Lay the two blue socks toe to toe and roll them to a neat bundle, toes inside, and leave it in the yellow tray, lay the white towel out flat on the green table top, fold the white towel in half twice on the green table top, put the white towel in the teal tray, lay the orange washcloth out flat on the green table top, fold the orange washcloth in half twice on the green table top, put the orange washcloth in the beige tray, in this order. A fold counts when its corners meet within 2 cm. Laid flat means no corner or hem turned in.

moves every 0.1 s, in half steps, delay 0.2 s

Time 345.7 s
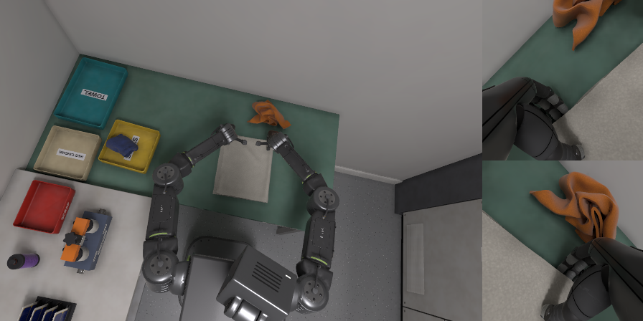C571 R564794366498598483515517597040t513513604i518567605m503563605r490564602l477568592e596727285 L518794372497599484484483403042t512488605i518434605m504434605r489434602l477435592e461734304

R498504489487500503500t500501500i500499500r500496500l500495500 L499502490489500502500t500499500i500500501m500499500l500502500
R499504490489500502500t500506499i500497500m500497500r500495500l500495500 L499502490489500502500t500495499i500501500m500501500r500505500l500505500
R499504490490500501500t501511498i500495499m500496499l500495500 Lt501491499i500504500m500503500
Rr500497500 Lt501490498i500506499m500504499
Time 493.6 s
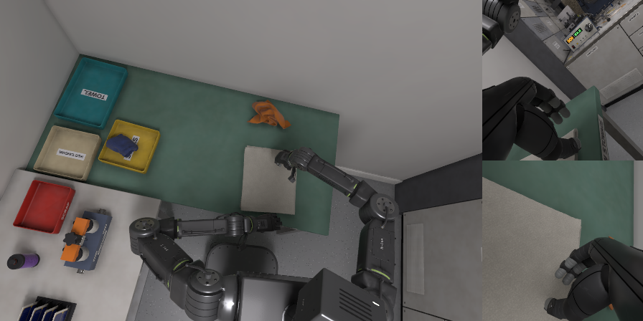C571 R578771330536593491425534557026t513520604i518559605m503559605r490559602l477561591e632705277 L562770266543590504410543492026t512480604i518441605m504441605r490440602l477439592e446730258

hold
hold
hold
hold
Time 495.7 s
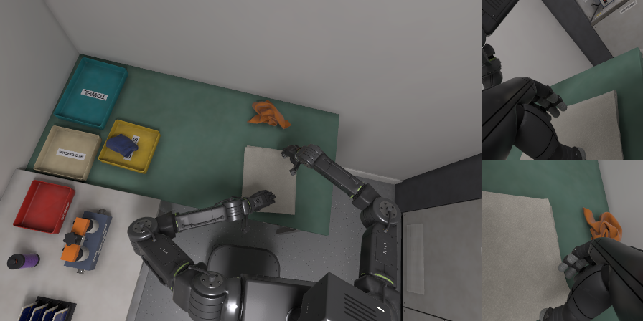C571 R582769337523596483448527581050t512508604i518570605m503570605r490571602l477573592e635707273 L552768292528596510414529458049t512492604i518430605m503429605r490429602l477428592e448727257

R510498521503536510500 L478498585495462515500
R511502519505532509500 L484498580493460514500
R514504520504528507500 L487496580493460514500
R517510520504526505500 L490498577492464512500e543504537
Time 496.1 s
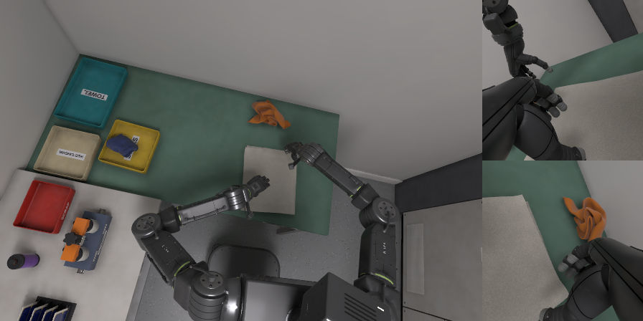C571 R583769341514597481465523591050t512508604i518570605m503570605r490571602l477573592e634708273 L548768307518598511423521440049t512492604i518430605m503429605r490429602l477428592e452728260

R518514518503526503500 L491502576491466511500
R518520518504524502500 L492506573489468509500
R520522517504524502500 L492510570488468508500
R521526516504524505500e489508502 L493514569488468508500
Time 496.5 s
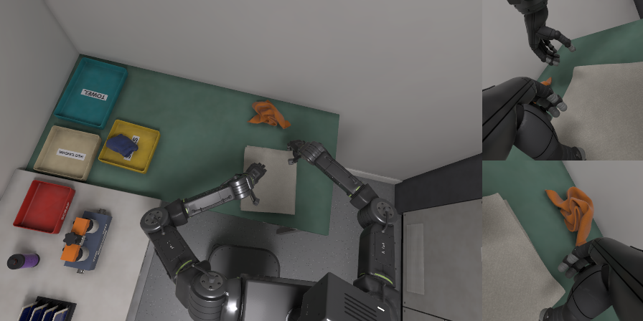C571 R585771345508598481478520596050t512508604i518570605m503570605r490571602l477573592e633709273 L545768320509599509436513424049t512492604i518430605m503429605r490429602l477428592e458729265

R522528513504524505500 L496516569487468506500
R520530511504524505500 L498518568487468506500
R518530508503522503500 L499522567487468506500
R514526507503522503500 L499526564488468508500
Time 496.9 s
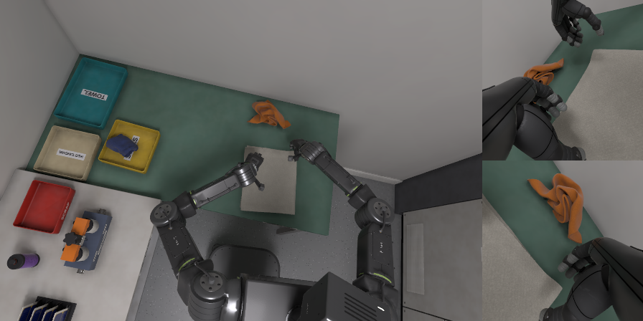C571 R588775348504598482491518598050t512508604i518570605m503570605r490571602l477573592e632710273 L544770331504600503450504414049t512492604i518430605m503429605r490429602l477428592e465729270

R508522503503522503500 L501530562488468508500
R504518502504518502500 L501532560488468508500
R502516499503514500500 L503534558487470506500
R502512499502510499500 L506536556487470506500
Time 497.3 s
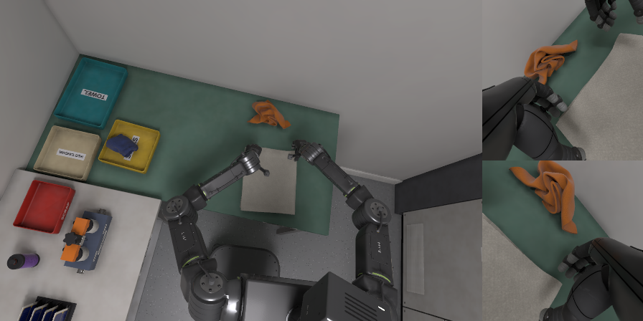C571 R591780350500599483503517599050t512508604i518570605m503570605r490571602l477573592e630712272 L544774342501600495466496406049t512492604i518430605m503429605r490429602l477428592e475730275

R500510497500508500500 L507536552488470508500
L507526536492478507500
hold
hold
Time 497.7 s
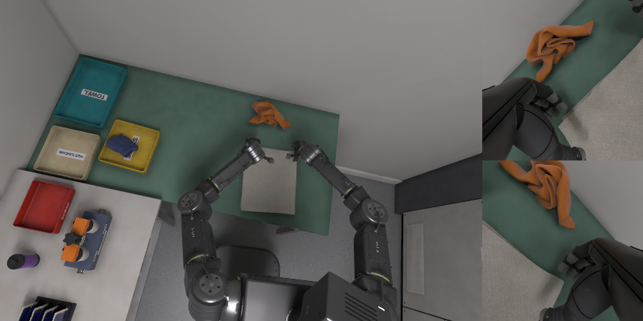C571 R591782350498599484510516598050t512508604i518570605m503570605r490571602l477573592e629714272 L544780352499599487482487402049t512492604i518430605m503429605r490429602l477428592e487729280

hold
hold
hold
R501516504 L501512507
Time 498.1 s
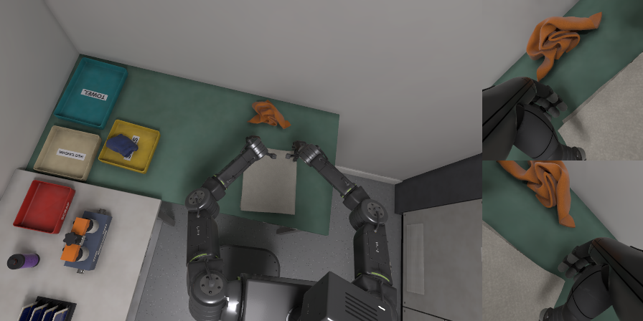C571 R591783350498599484511516598050t512508604i518570605m503570605r490571602l477573592e629714272 L545782354498599485488485402049t512492604i518430605m503429605r490429602l477428592e491728281

R502530511 L502526517
R502540514 L501534523
R502540514502500499500 L501536523
R502534511 L500532518
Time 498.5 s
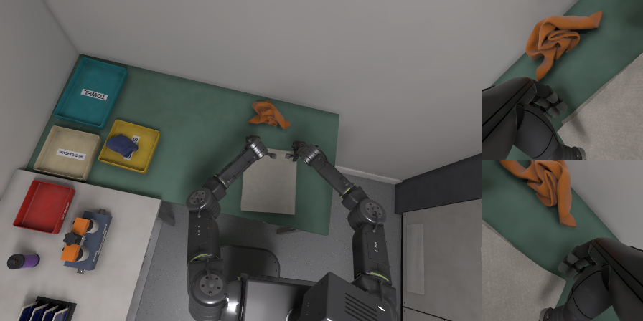C571 R591785351498599484511516598050t512508604i518570605m503570605r490571602l477573592e627715272 L545784355498599485488485402049t512492604i518430605m503429605r490429602l477428592e493728281

R502528509 L502528511
R501524504503500500500 L500524506
R500520500 L500520500
R500516497 L499516498
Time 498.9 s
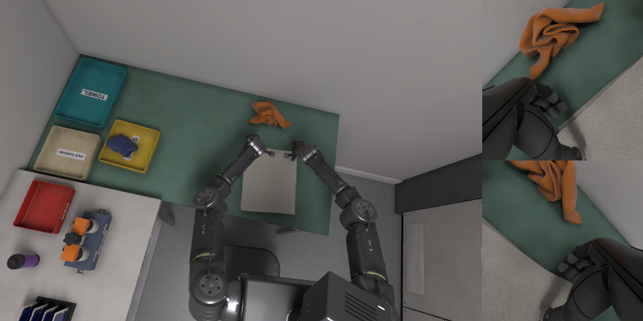C571 R591791353498599484511516598050t512508604i518570605m503570605r490571602l477573592e621717273 L545790359498599485488485402049t512492604i518430605m503429605r490429602l477428592e499727282

R500512497 L500514497502500499500
R499508496 L500510497
L502506499
R499502496
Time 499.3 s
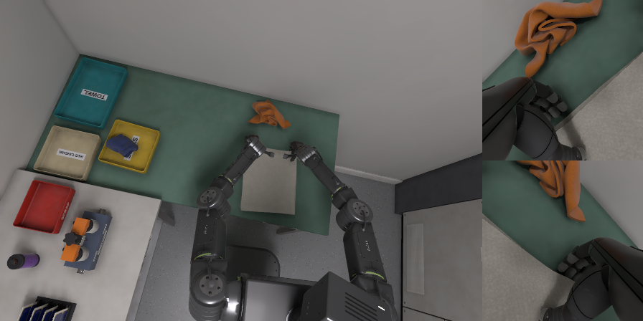C571 R591794354498599485511515598050t512508604i518570605m503570605r490571602l477573592e619719273 L545793359498599485488485402049t512492604i518430605m503429605r490429602l477428592e501727282

L499500498
hold
Rm500501500
hold
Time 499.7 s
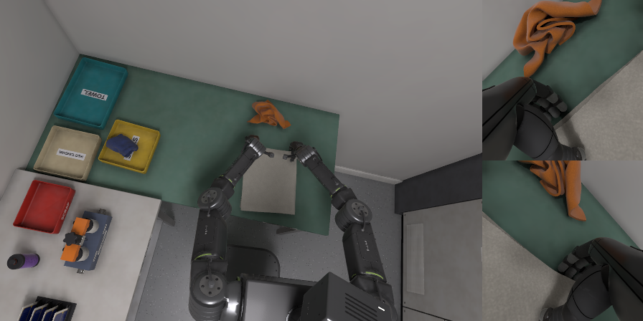C571 R591795354498599485511515598050t512508604i518570605m503570605r490571602l477573592e618719273 L545794360498599486488486402049t512492604i518430605m503429605r490429602l477428592e502727282

Li500499501m500500501
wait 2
R498500494496500501500t500503500i500496500m500498500r500497500l500497500 L499502496496500501500t500496500i500502500m500503500r500503500l500503500
R498500491493500501500t500505500i500494500m500495500r500495500l500494500 L499502493493500501500t500494500i500507500m500505500r500508500l500505500
R498502491490500501500t500505500 L499504490490500501500i500506500m500505500r500505500l500505500
R499502490487500500500t500505500i500495500m500495500r500495500l500495500 L498504489489500502500t500495500i500504500m500506500r500505500l500505500
R499502490487500500500t500504500i500495500m500495500r500495500l500495500 L498504489487500503500t500496500i500505500m500505500r500504500l500505500
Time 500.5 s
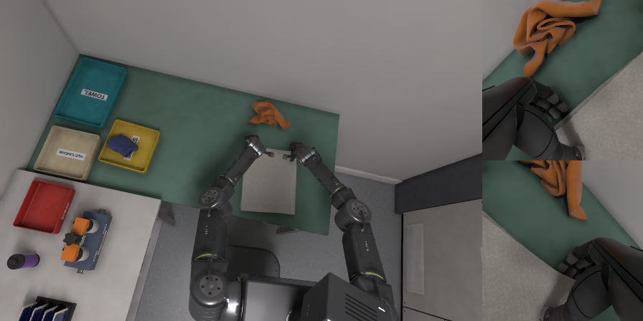C571 R591795353498599484511516598045t512510604i518568605m503569605r490568602l477570592e618719273 L545794360498599485488484402045t512489604i518431606m504432606r490432602l477431592e502727282

R498502489487500500500t500504500m500495500r500495500 L500506487487500503500t500496500
R498504489487500500500t501500500i500501500m500501500r500496500l500497500 L500508487486500502500t500499500i500503500r500506500l500505500
R499504490489500502500t500505499i500499500m500499500r500496500l500496500 L498508489487500503500t501493499i500505499m500503499r500506500l500505500
R501504492490500501500t501510499i500496500m500498500r500496500 L498508489490500501500t501489498i500506499m500504499l500505500
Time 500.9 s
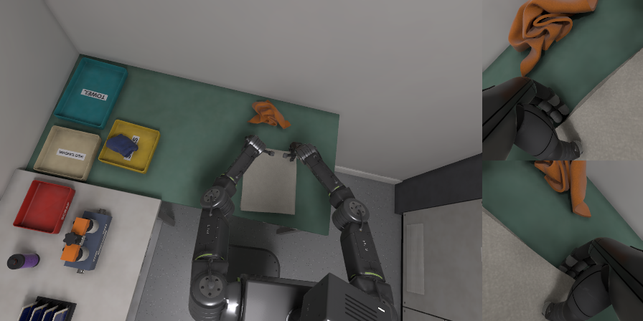C571 R591795352497598478511522597034t512515604i518562605m503562605r490562602l477563592e615719274 L545794359497598479488479403034t513484604i518437606m504438606r490438602l477437592e504725283

Rt500510499i500494500 Lr500503500
Rt500508499i500495500m500497500r500498500l500498500 Li500503500m500503500r500503500l500503500
Ri500497500m500497500r500497500l500497500 Lt500499500r500503500l500503500
Rt500501500r500496500l500496500 Lt499502501i500500501l500503500
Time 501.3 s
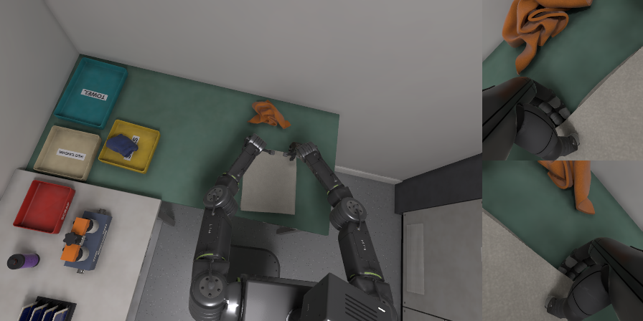C571 R591795351496596473510527596024t513523604i517559604m503560605r490558602l477560592e613718274 L545794358497597474488474404020t513475603i518443604m504442605r490444602l477442592e506724283

Rt500499500l500496500 L499502493498500501500r500502500l500503500
Rt500498501i500500501r500497500 Lt499502501m500501501r500502500
Ri500501501
Rt500498501l500499500 Lr500502500l500502500
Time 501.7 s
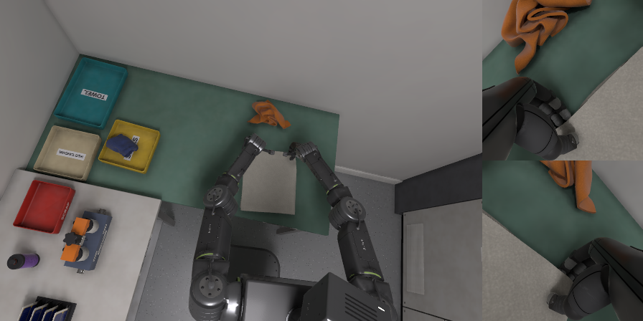C571 R591795351497596473511528596018t513526603i517556604m503557604r490554602l477556592e612718274 L545794357497596474488474404018t513475603i518445605m504444605r490447602l476446592e506724283

Rt500499500m500499500r500498500l500498500 Lm500501500
Rt500503499i500499500m500498500 Lt500497499i500501500m500502499r500502500
Rt500508498i500497500m500497500 Lt501492498i500504499m500503499
Rt500508498i500496500 L499502496t501491498i500504499m500503499
Rt500507499m500498500 L499502496
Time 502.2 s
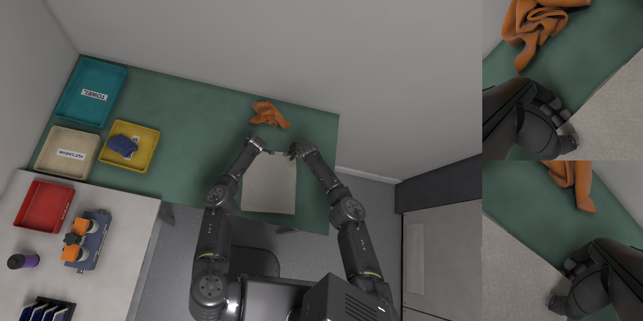C571 R591795351497596473511528596019t513524604i517555605m503556605r490552603l477553592e612718274 L545794357497596474488474404017t513476604i518445605m504446605r490449602l476448592e507724284

Rt500506499i500497500m500498500r500498500l500499500 Li500502500m500502500l500501500
Ri500497499m500497500l500498500 Lt500495499i500503500m500502500r499501500
Rt500505499i500496499r500497499l500497500 Ll500502500
Rt500505498m500497499r500497499 L499500496m500503500r500502500
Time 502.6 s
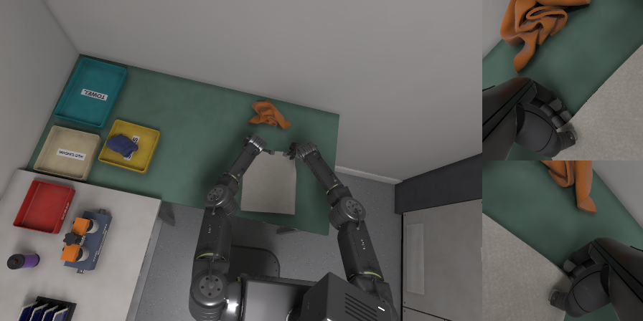C571 R591795351497596472511528595010t513530603i517552605m503553605r490551603l477552592e612718274 L545795357496596473488473404010t513471603i518448604m504448604r490450602l476449592e507724284

Rl500498500 Lt500495498i500503499l501502500
Rt500506498i500496499r500498500 Lt500494498m500503499r500502500
Rm500499500
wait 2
Rm500499500r500498500
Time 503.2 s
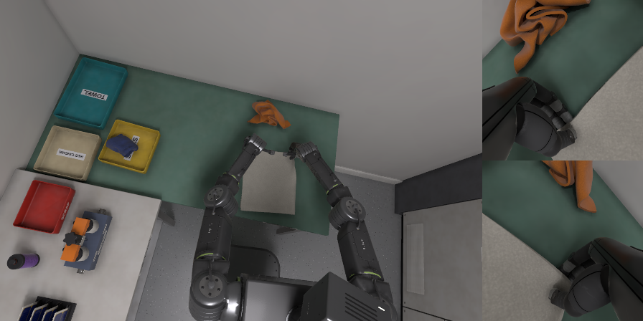C571 R591795351497596472511528595007t513531603i518551605m503550604r490548603l477549592e612718274 L545795357496596473488473404007t514469603i518450604m504449605r489453602l477451592e507724284

Rt501511496i500494498m500497499 Lt501489497i499505499m500504499
R500498497t501515494i499491497m500496498 L499498496t501485495i499508498m500505499
R500496497t501515494m500496499l500499500 Lt501485494m500505498r500501500l500501500
R502494496506500500500 L498496494504500499500t501486494i500508497m500506498r500502500l500502500
R500492494510500499500i500491497 L498494494510500499500t501487494i500509497m500506498
R501490492514500498500t501514495m500497499r500498499l500499500 L498490491513500500500
R501486489514500498500m500496499 L498486489514500498500r500501500l500501500e455516491
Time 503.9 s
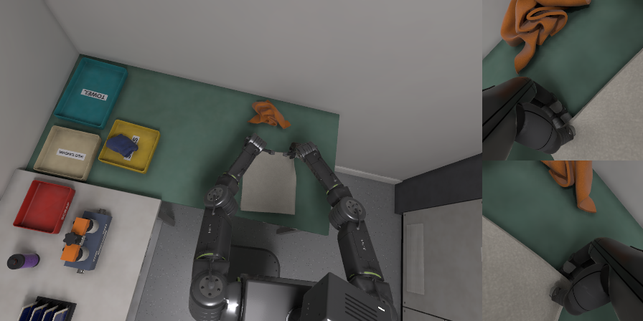C571 R591795351497596473511528596002t514534602i517549604m503548604r490547603l477548592e613718274 L545794357496596474488474404002t514465602i517451604m503450605r489454602l477452592e506724283

R500480487514500498500t501514494i500490497r500498500l500499500e547494494 L497480487514500498500t501487495m501505498r500501500
R498476486514500498500t501514494r500498500l500498500 L495476485514500498500m501505498l500501500
R498470486516500500500m501495498r500498500 L497472484514500498500i499509497r500501500
R498468483516500500500t501515494i499490496r500498500 L497466481514500498500t500487494m500505498l500501500
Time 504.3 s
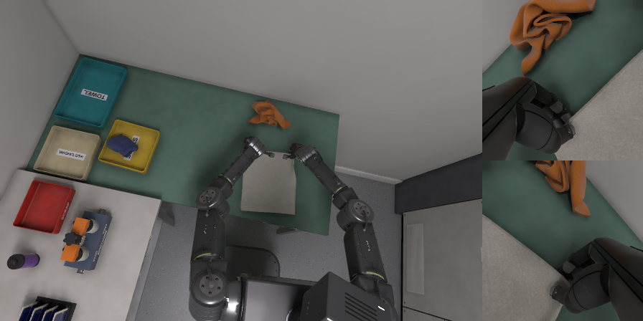C571 R591793351498598480511520597001t514535603i518549605m503548605r489546602l477547592e621719273 L545792357497598481488481403000t514465602i518452604m503452604r489455602l477454592e499727282

R498464483516500500500 L499464477514500498500i499510496r500501500
R498462483513500500500 L497464479514500498500t501486494m500505498l500501500
R498472486510500499500i499489496m500494498r500499500l500499500 L497472484
L499484490506500498500
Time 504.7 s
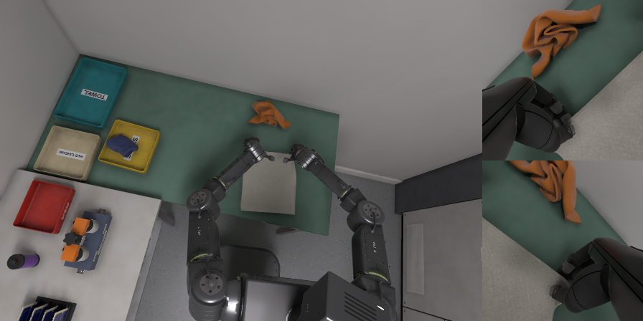C571 R590788349499599489511511599001t514535603i518549605m504549605r489544602l477546592e629717271 L545788354498599489488489401000t514464602i517452605m503453604r489456602l477455592e491730280

Lr500501500
Rt501515493 Lm500506498
R500498497r500499500 L499498498i500511496
hold
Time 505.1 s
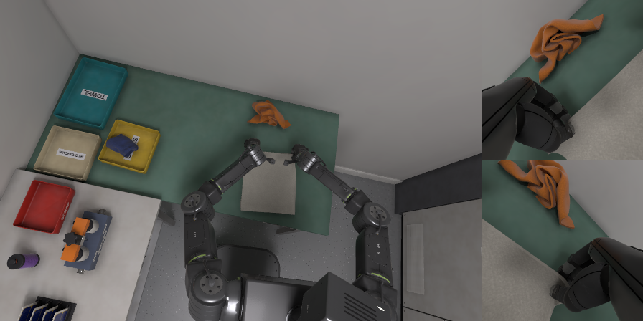C571 R590785348499600493511507599001t514535603i517549605m503548605r489543602l477545592e632716270 L544784353499600494488494401000t514464602i517452605m503453605r489457602l477455592e488731279

Lm501505498l500501500
Lt501486494
L499498498
Ri499488496
Rt501516493 Lr500501500
Rm500494497l500499500 L499498498
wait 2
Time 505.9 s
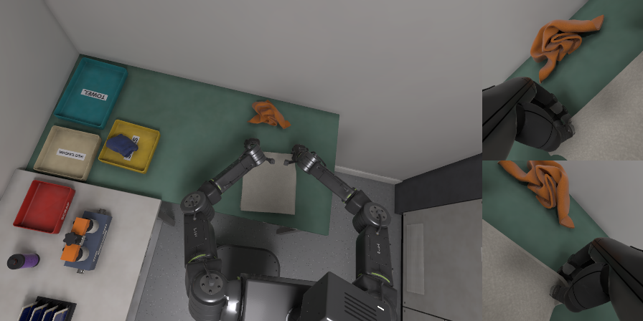C571 R590785348499600493511507599001t514535603i517548605m503548605r489542603l477544592e633716270 L544784353499600494488494401000t514464602i517452605m503454605r489458603l477456592e487731279

R500484482507500499500m501494498 L497484481507500499500
R498468464516500497500 L496468464517500498500
R497458450523500496500 L494458447523500499500
R494456444524500498500 L494454441526500496500e443512470
R494460444526500499500i500488495m500493497r500499500 L493458440526500496500m500505498
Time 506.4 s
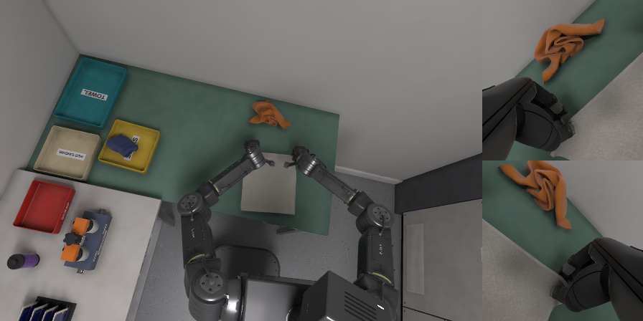C571 R590782345500600498511502599001t514535603i517548605m503548605r489542603l477544592e635716268 L544782350499600499488499401000t514464602i517452605m503454605r489459602l477456592e485731278

R496466446527500498500 L493464443526500496500
R496476446527500498500e536506472 L493476443526500496500t501486494
R496482446527500498500 L493484443526500496500i500512496
R494490444526500499500 L494492441526502496500l500501500
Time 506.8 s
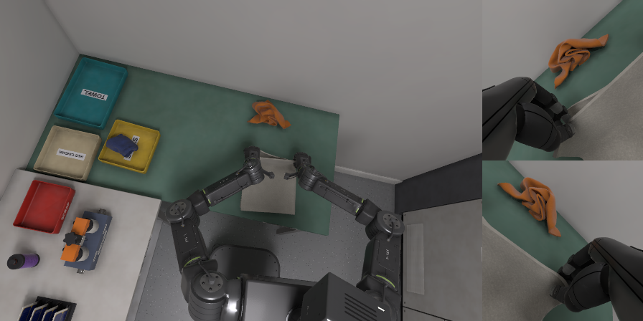C571 R589776337502599512511488599000t514535603i517548605m503548606r489542603l477544592e643717263 L543775342501599513488513402000t514464602i517452605m503454605r489459602l477456592e475734272

R493494446524498498500 L494496441525502495500m501505498
R493500446523498499500 L496498440523502493500t500485493
R494502447524498500500 L494500441522502495500m501505498r500501500e469514458
R494502447524498500500 L494502441522502495500
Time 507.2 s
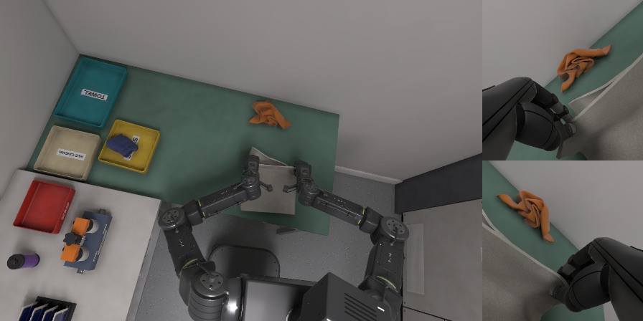C571 R588775329503596526510474596000t514535603i517549605m502548606r489541603l477544592e648719258 L542773333504596527488527405000t515464603i518452605m503455605r489459602l477457592e469737266

R494502444524498500500 L496502443523504493500
R493502446523500499500 L496502446523504493500t500485493i499512495
R493502446523500499500 L494502447523504493500
R494502450523500499500 L494502450522502495500
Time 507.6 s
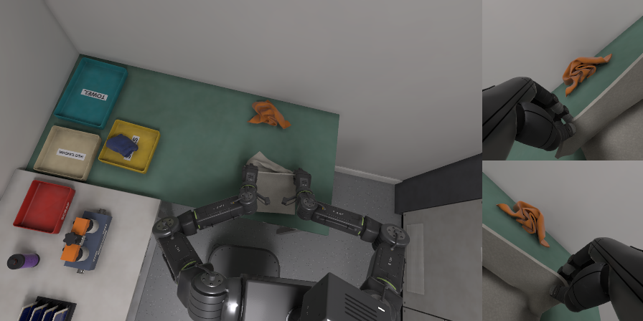C571 R588775321503592539509461592000t514535603i517549606m502548606r489541603l477544592e651723253 L541773325507592539488539409000t515464603i518452605m503455605r489459602l477457592e464739259

R496504453521498500500e505534459 L494502453520500496500
R495508454521498500500e502540453 L494504453520500496500
R496510456518500500500t501516493e500546448 L494508453520500496500
R496512456518500500500e497546444 L494514453519500497500
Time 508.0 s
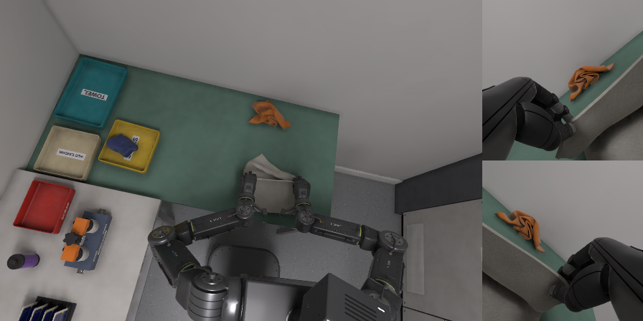C571 R586775314503587549509450586000t514535603i517549606m502548606r489541603l477544592e652727247 L540774317511587549488550414000t515464603i519452605m503455605r489460602l477457592e461742251

R496516459518500500500e494544441 L495518454517500496500
R497518460520500499500e492542441 L496522459517500496500
R499522462520500499500e490540440 L497524460519502494500
R499524462520498499500e489538441 L497526460520502496500
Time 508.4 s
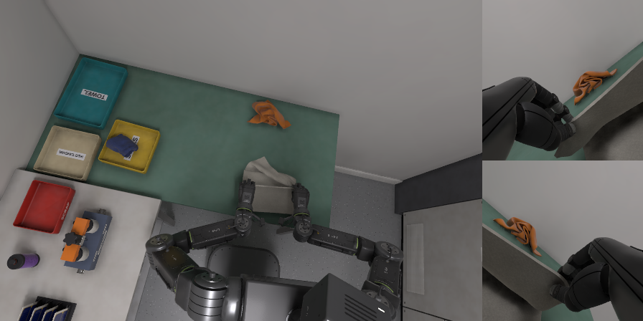C571 R586777308503581558508442581000t514536603i517549606m502548606r489541603l477544592e652734239 L539776311512581558489559420000t515464603i519452605m503455605r489460602l477457592e459744245

R498522464518498500500e489534444 L497526463519502497500
R498516473 L498518473
R500510484508500501500 L498510483507500499500
hold
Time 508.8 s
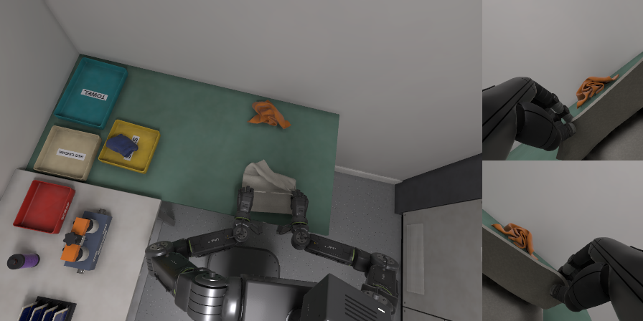C571 R586780303503575566507434575000t514536603i517549606m502548606r489541603l477544592e650740229 L539779305515574565490567426000t515463603i519452605m503455605r489460602l477457592e458745239

hold
R499498498
hold
R499498496
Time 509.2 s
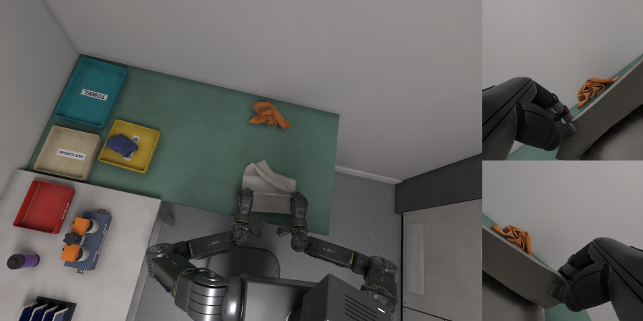C571 R586781302503573568508432573000t514536603i517549606m502548606r489541603l477544592e649742227 L539780304515573567490568428000t515463603i519452605m503455605r489460602l477457592e458746238

R499500490 L498498491502500499500
R498500483503500500500e497508481 L495500485
R497500479 L496502480504500499500
R498500476504500499500e495514470 L496502477
R498502476504500499500 L496502474504500499500e496500493
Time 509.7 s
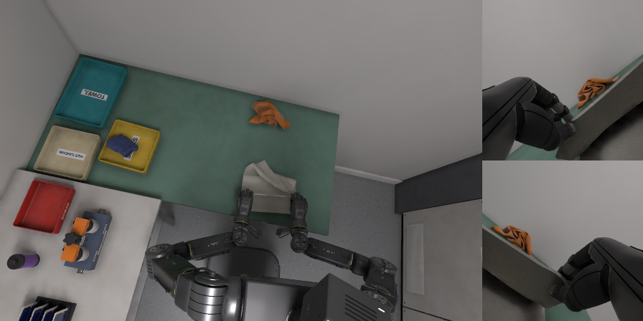C571 R585781300503573568508432573000t514536603i517549606m502548606r489541603l477544592e649742226 L538780303515572567491569428000t515463603i519452605m503455605r489460602l477457592e458746237

R498504476504500499500e494514468 L496502474
R498502476504500499500 L496502474504500499500
R499502474e494512466 L498502476
R498502473504500499500 L498500476504498499500
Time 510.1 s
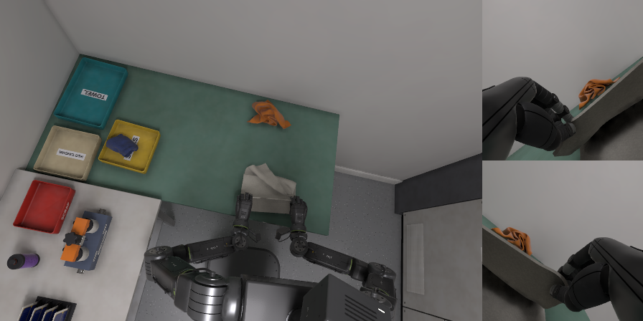C571 R585782297503572570507430571000t514536603i517549606m502548606r489541603l477544592e649744221 L538781299516571569491570429000t515463603i519452605m503455605r489460602l477457592e457746236

R498504476e494510468 L498500476e500504479
R498502483 L500502482503500500500
R499502490503502500500
L499500496
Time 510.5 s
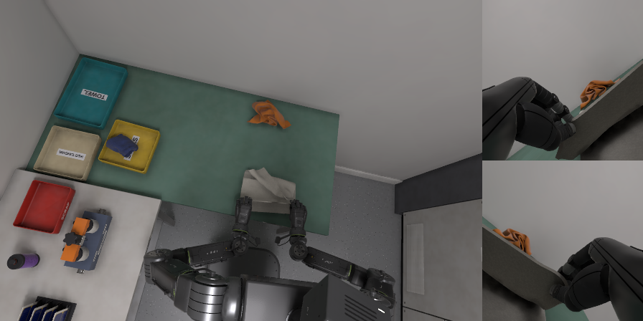C571 R584782293503570571507429570000t514536603i517549606m502548606r489541603l477544592e648746216 L537781295515570570492572431000t515463603i519452605m503455605r489460602l477457592e457746234

hold
R500498497500500500500
R500498497
hold
R499500493 L498500494
